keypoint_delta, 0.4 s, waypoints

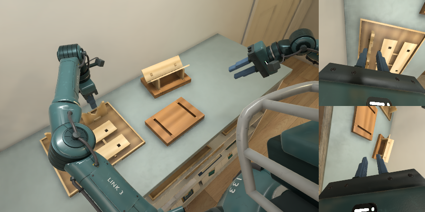R 254 482 574, -72 67 19, -65 -74 17, 26. L -272 561 515, 0 100 0, 61 0 -79, 27. Base. Camera 672, -2 75 66, 100 3 0

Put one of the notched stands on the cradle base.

L496572501501500502498500500 B500500500
